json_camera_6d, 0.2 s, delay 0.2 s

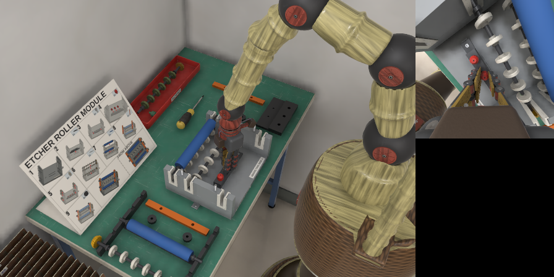R 65 86 1478, -1 65 76, -52 -66 55, 19. Base. Camera 1232, 0 -65 -76
{"arm": {"position": [0.065, 0.086, 1.478], "rotation": [-0.855, 0.391, -0.342, -0.519, -0.655, 0.549], "gripper": 0.019}, "base": [0.000, 0.000, 0.000]}

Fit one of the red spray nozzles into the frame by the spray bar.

{"arm": {"position": [0.066, 0.092, 1.484], "rotation": [-0.855, 0.392, -0.341, -0.519, -0.654, 0.550], "gripper": 0.010}, "base": [0.000, 0.000, 0.000]}
